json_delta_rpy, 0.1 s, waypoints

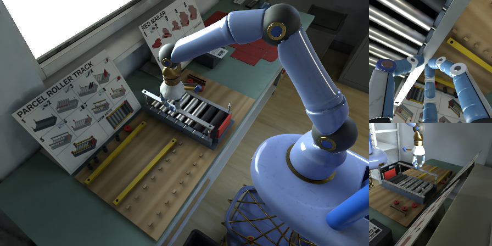R 572 67 151, -1 -1 -100, 0 100 -1, 4, tips 0 -21 144, 5 1 145, -4 1 145. Base. Camera 172 580 900, 34 -50 -79, -83 -56 0

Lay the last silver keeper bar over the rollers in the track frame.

{"arm": {"position": {"x": 0.4, "y": 1.3, "z": -20.5}, "rotation": {"roll": -0.3, "pitch": -0.2, "yaw": 0.3}, "grip": 0.16, "thumb": {"thumb_x": 0.0, "thumb_y": 19.8, "thumb_z": -10.4}, "index": {"index_x": -29.7, "index_y": -15.8, "index_z": -27.5}, "middle": {"middle_x": 29.7, "middle_y": -15.9, "middle_z": -27.7}}, "base": {"forward": 0.3, "left": 0.5, "turn_left": 0.0}}
